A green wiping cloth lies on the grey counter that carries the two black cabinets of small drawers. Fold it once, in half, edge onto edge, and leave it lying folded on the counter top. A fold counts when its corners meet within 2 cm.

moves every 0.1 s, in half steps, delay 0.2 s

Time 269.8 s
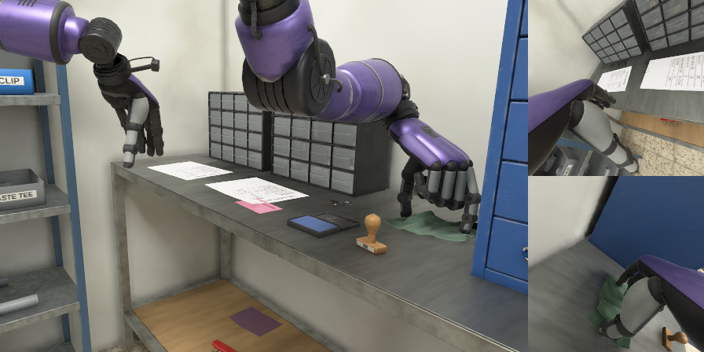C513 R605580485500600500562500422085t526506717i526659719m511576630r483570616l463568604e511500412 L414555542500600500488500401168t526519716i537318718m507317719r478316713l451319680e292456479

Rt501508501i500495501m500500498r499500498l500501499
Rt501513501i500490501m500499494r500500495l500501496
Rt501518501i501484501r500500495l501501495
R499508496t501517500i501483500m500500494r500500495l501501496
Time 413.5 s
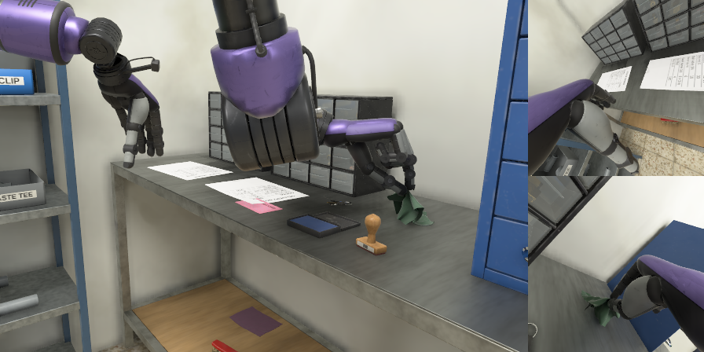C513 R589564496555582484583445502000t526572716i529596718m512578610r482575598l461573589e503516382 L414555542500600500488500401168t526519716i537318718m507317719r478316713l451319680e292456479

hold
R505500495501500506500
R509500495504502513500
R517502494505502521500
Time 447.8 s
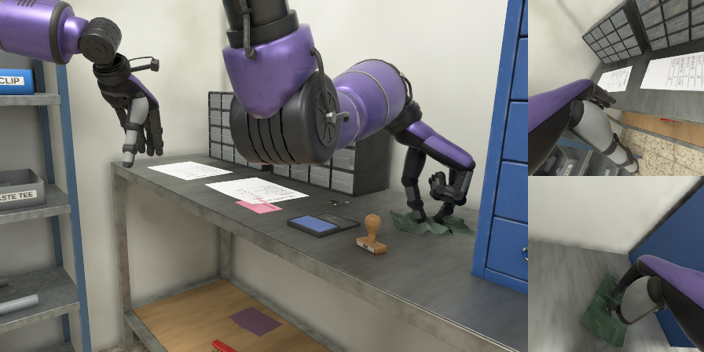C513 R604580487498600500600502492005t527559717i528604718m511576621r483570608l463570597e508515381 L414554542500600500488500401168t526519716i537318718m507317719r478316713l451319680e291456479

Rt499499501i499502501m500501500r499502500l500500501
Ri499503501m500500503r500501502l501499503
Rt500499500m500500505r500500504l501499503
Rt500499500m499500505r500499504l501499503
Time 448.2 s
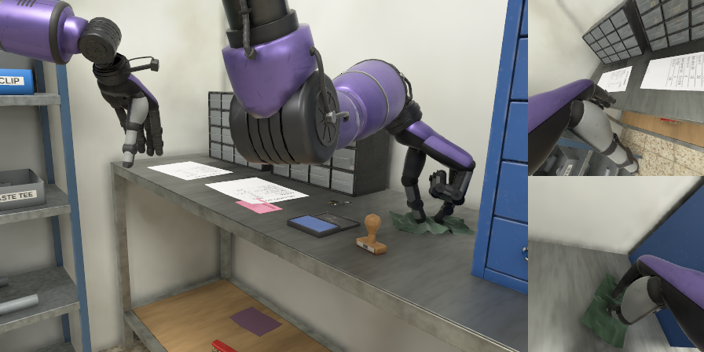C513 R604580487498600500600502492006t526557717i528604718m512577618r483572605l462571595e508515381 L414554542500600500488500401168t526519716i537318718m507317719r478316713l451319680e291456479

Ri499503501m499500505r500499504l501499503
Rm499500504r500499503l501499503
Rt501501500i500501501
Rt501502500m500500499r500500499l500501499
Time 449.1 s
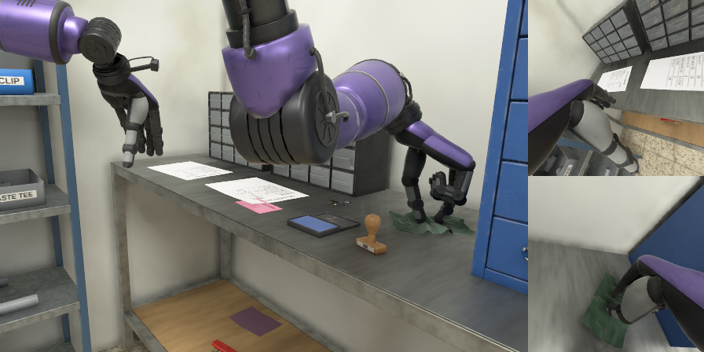C513 R604580487499600500600501492004t527560717i528603718m511576621r483572607l462570597e508515381 L414554542500600500488500401168t526519716i537318718m507317719r478316713l451319680e291456479

hold
Rt500499500i500502501m500500501r500500501l501499501
Rm500500503r500499502l501499502
Rm500500504r500499503l501499503
Rt499499501i499502501m500500504r500499503l501499503
Rm500500503r500500503
Rt500502500i499500500m500500502l501500502
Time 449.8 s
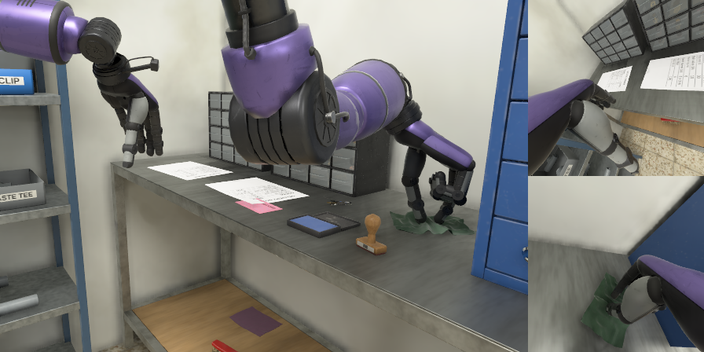C513 R604580487499600500600501492004t527559717i528602719m511577623r483571609l463569599e508515381 L414554542500600500488500401168t526519716i537318718m507317719r478316713l451319680e291456479

Ri500499500m500500499r500500499l500500499
R497508495t500504499i500497500m500500497r500500498l500501498
Rt500505498i500496499m500500495r500501495l501501496
Rt501506498i501494498m500500495r500501495l501501496
R496510497t501507498i501493498m500500495r500501495l501501496
Rt501509498i501492498m500500495r500501495l501501496
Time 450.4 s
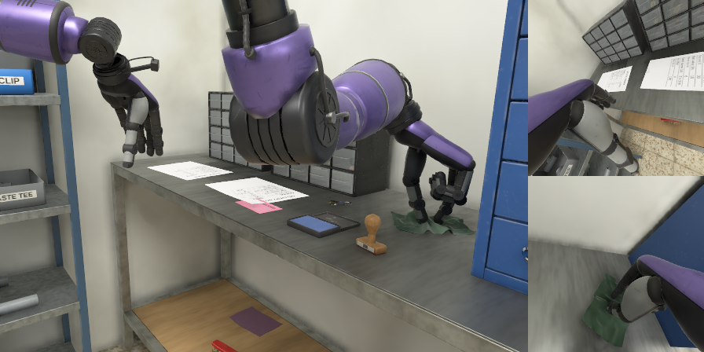C513 R604580487499600500600501492000t526563717i528600719m512577621r483572608l462570598e508515380 L414554542500600500488500401168t526519716i537318718m507317719r478316713l451319680e291456479

Rt501514496i502488496m500500495l500501496
Rt501513496i502488496m500501495r499502496l500501497
R498506498m500501496l500502498
Rt501512496i502489496m499501497r499502497l500502498
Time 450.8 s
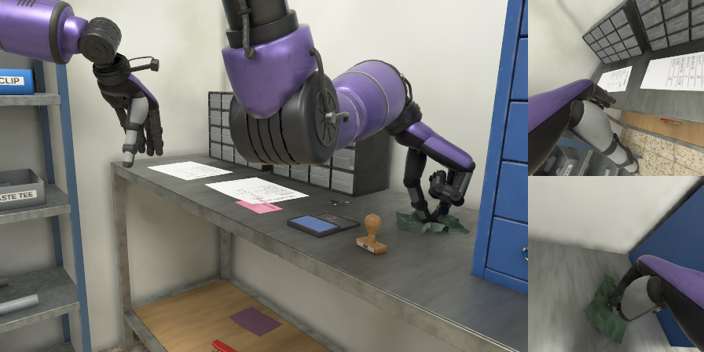C513 R604581487498600500600502492000t527571715i529592716m512577614r483573601l462571592e508515381 L414554542500600500488500401168t526519716i537318718m507317719r478316713l451319680e291456479

Rt501513496i502488496
R496508497
Rt501514496m500500499r500501499
Ri502487495
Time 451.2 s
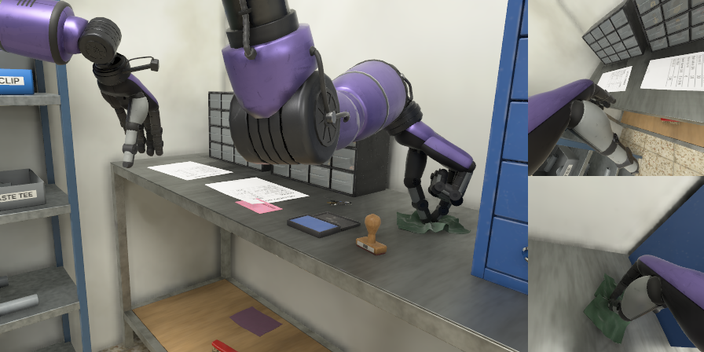C513 R604581487498600500600502492000t527571715i529591717m511579611r482575598l461574589e508515381 L414554542500600500488500401168t526519716i537318718m507317719r478316713l451319680e291456479

Rt501515495
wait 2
R498508498t501514495i502487495
Rt501507498i501494498m500500503r500499503l501499503
Rt499497501i499505501m500498513r500498507l502496509
Rt499491502i498510503m500495514r500496515l501497508
Rt499490502i498511503m499499513r500497512
Rt499490502i498512503m499501508r500499508l500499503
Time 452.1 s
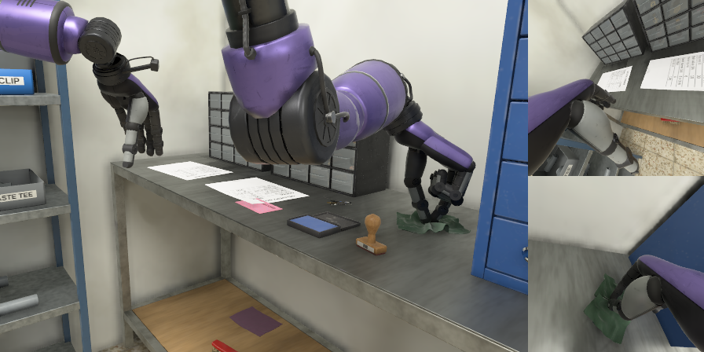C513 R604581487498600500600502492000t527570716i529593717m511577619r483573604l462570595e508515381 L414554542500600500488500401168t526519716i537318718m507317719r478316713l451319680e291456479

R499508496500500500500t500489502i498515503m500501504r500500503l500500503
Rt500491501i497516503m500500502r500500502l500500503
R499508496t501493501i498514503l501500503
R501508496i498513503
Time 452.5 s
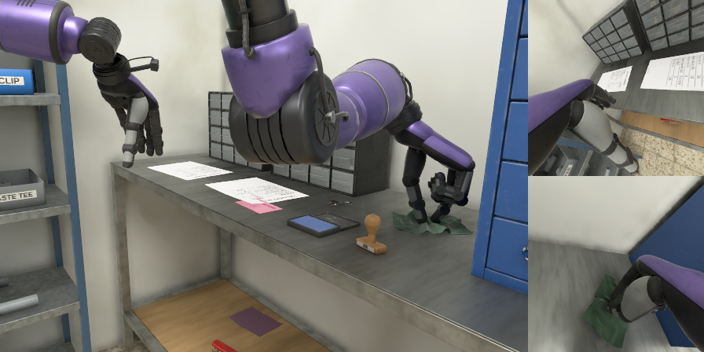C513 R604580487498600500600502492001t526561718i528599718m511576630r483571615l462569600e508515381 L414554542500600500488500401168t526519716i537318718m507317719r478316713l451319680e291456479

Rt500498500i498515502l501499502
Rt500500499i498515502
R501508494t500499500i498516502l501499501
Rt500500499i498514502
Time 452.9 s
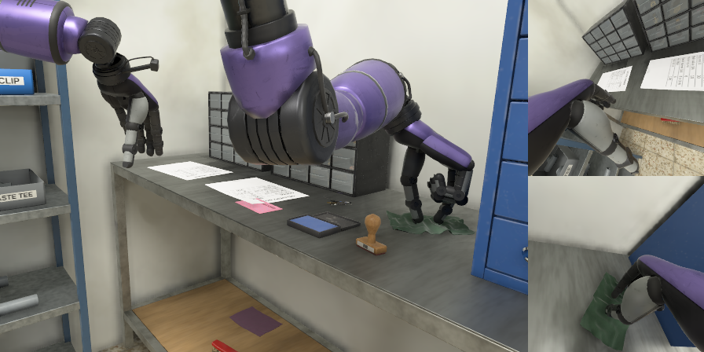C513 R604580487498600501600502492011t526554718i527605719m511576630r483571616l463569603e508515380 L414554542500600500488500401168t526519716i537318718m507317719r478316713l451319680e291456479

Rt500498500i497514501
R501508496
Rt500497500i498511500
Ri498509501
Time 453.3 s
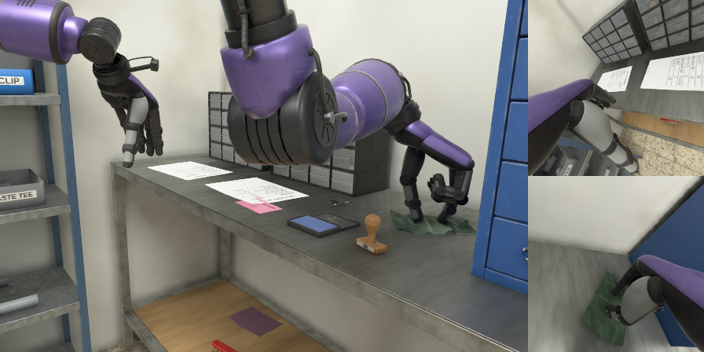C513 R604580487499600501600501492016t526553717i527615720m511576630r483570616l463568604e508515380 L414554542500600500488500401168t526519716i537318718m507317719r478316713l451319680e291456479

Rt500497500i498509501
Ri498507501
Rt500497500
Rt500498500i499506501
R501506494
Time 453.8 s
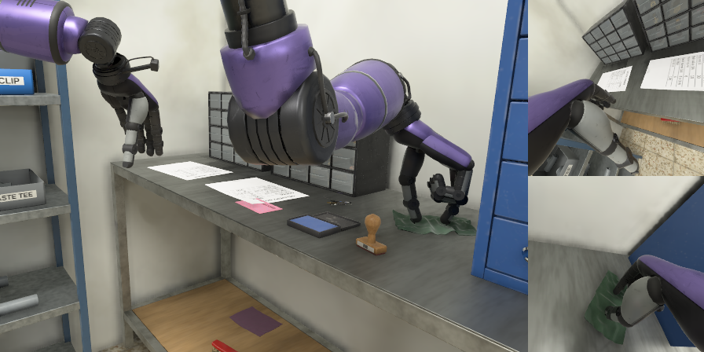C513 R604580487499600500600501492023t526549718i526619719m511576630r483570616l463568604e508515380 L414554542500600500488500401168t526519716i537318718m507317719r478316713l451319680e291456479

Rt501504500i501498500m500500499r500500499
Rt501507499i501493499m500500495r500500495l500501496
R501506496t501508498i501491498m500499494l501501495
Rt500496500i500498500m500500502r500500501l500500502
R498496498500500500500t499492501i499503501m500500504l500500503
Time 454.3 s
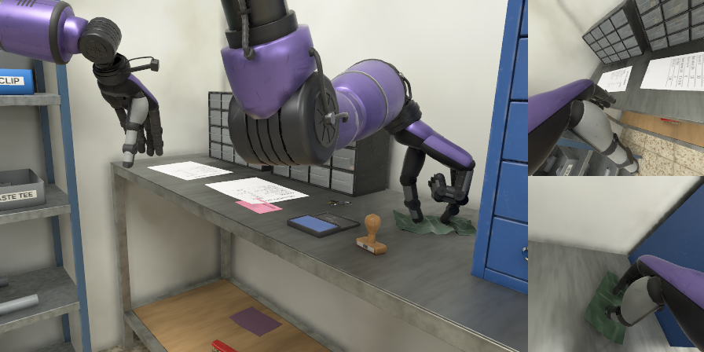C513 R604580487499600500600501492014t527554716i527614719m511576626r483570612l463569600e508515380 L414554542500600500488500401168t526519716i537318718m507317719r478316713l451319680e291456479

R498492498i498505501l500500503
R500490498500500502500t500495501i499505501l500500501
R500484498i500502500
R498478498
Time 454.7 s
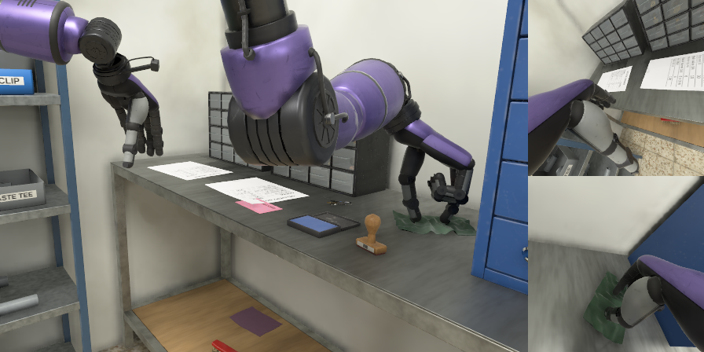C513 R604579487499600500600501492024t526547717i526618719m511576630r483570615l463569603e507515380 L414554542500600500488500401168t526519716i537318718m507317719r478316713l451319680e291456479

R492480503
R487488508500500502500t500502500i500499500
R484496510i500498500e509486534
R484500510e516486527
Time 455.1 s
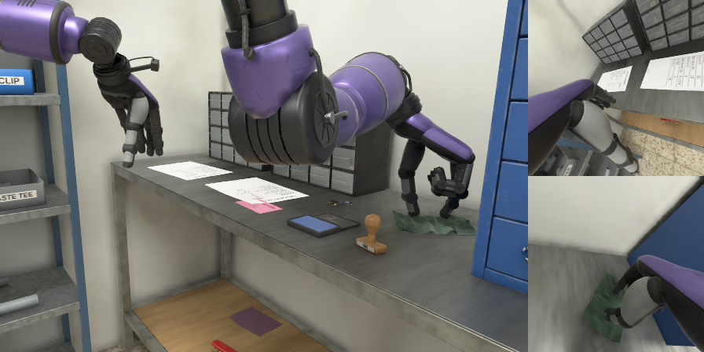C513 R603576488498600500600502492026t526545718i527619720m511576630r483570615l462569604e508515381 L414554542500600500488500401168t526519716i537318718m507317719r478316713l451319680e291456479

R489500505e515488524
Re511490526
hold
hold
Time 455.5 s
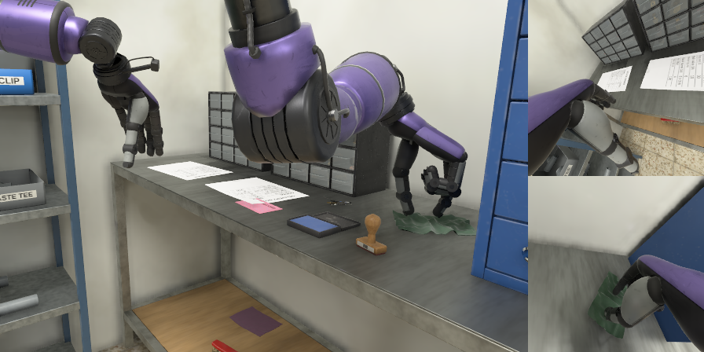C513 R600576489498600500600502492024t526547718i527617720m511576630r483570615l462569604e509514381 L414554542500600500488500401168t526519716i537318718m507317719r478316713l451319680e291456479

R501502490
R504506482m499500500
R504510482
R502510488
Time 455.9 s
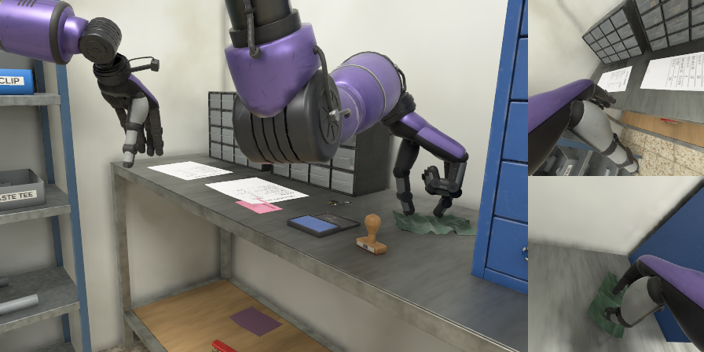C513 R601576488497600500600503492024t526547718i527617720m511576630r483570615l462569604e509515380 L414554542500600500488500401168t526519716i537318718m507317719r478316713l451319680e291456479

R499510492
R499510496
Ri501500500m499500500
hold
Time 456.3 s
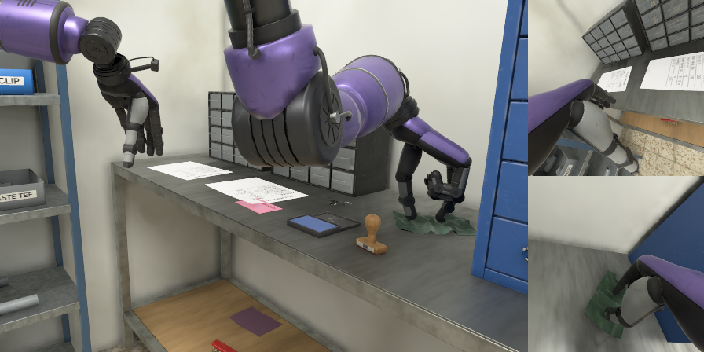C513 R601579487497600500600503492024t526547718i527617720m511576630r483570615l462569604e509515379 L414554542500600500488500401168t526519716i537318718m507317719r478316713l451319680e291456479

hold
Ri499500500
hold
R498502498
R498504498i498500500m501500500
R498506498
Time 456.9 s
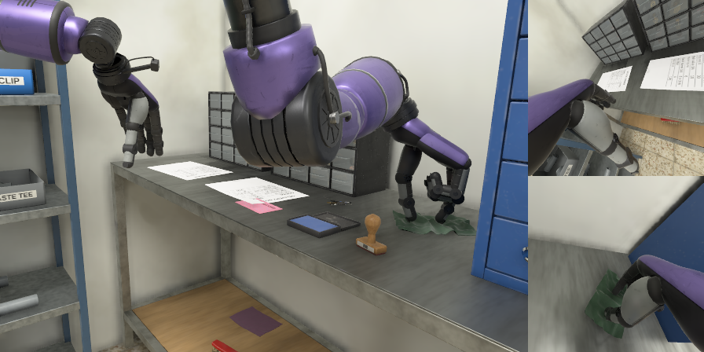C513 R601579487497600500600503492024t526547718i528617720m510576630r483570615l462569604e509515379 L414554542500600500488500401168t526519716i537318718m507317719r478316713l451319680e291456479

hold
R501504496
R501506496
R499508496
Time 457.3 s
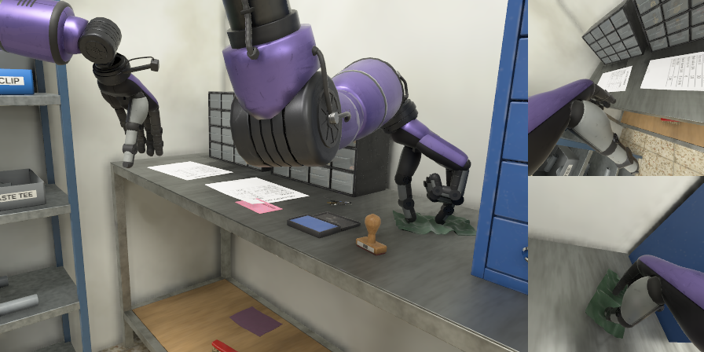C513 R601580487498600500600502492023t526547718i527617720m511576629r483570615l462569604e508515379 L414554542500600500488500401168t526519716i537318718m507317719r478316713l451319680e291456479

Rt500502500i499500500
Rt500505499i500497499m500500499r500500499l501500499
R499510496t500508498i500493498m500499494r500500495l501501496
hold
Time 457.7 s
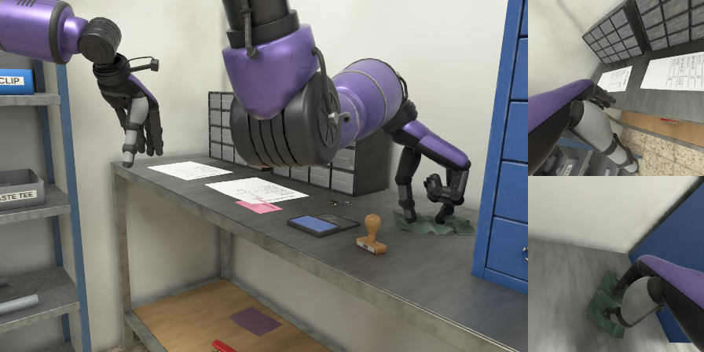C513 R602580487498600500600502492021t527549718i527616719m511576629r483570615l462569604e508515378 L414554542500600500488500401168t526519716i537318718m507317719r478316713l451319680e291456479

Rt500505499i500495499m500500494r500500495l501501496
R496506497t501507499i501493499m500500494r500500495l501501496
Rt501510498i502490498m500500494r500501495l501501496
R496508497t501511497i502488497m500500495r500501495l500501496
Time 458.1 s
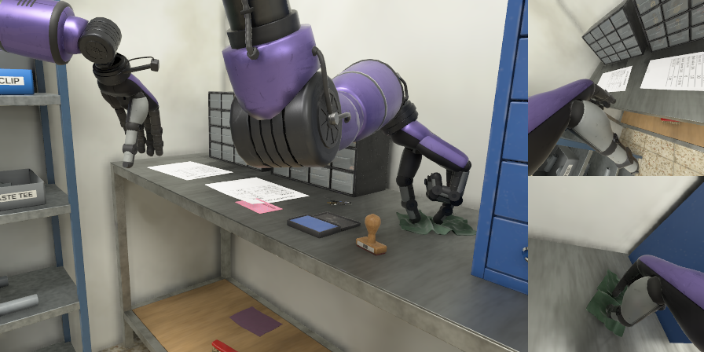C513 R602580487498600500600502492011t527555716i527609718m511576622r483570609l463570599e508515378 L414554542500600500488500401168t526519716i537318718m507317719r478316713l451319680e291456479

Rt500506499i500494499m500500495r499501495l500501496
R498506498t499500501i499500501m500500495r499501495l500501496
R498506498t499496502i499504502m500501496r499501496l500501496
R497508495t499495502i499505503m500502497r500502497l500501497
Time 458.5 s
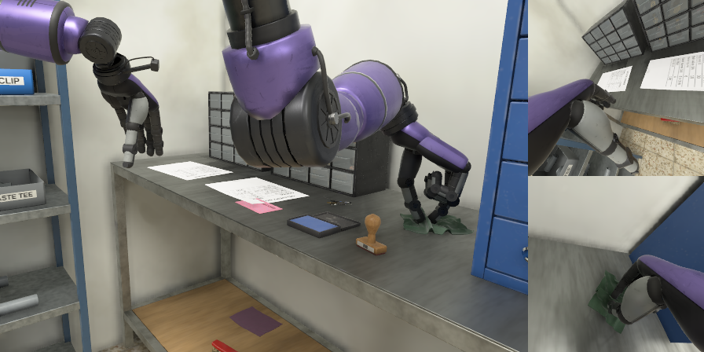C513 R602581487498600500600502492000t528566714i529598716m512576614r483571602l462572592e508515379 L414554542500600500488500401168t526519716i537318718m507317719r478316713l451319680e291456479

R499510496i499506503m500502498r500503498
Rt500496502m500501502r500502501l501499501
Rt500497501m500500503r499500502l501499503
R499510496t500496501i499507502m499501505r499500505l501498505
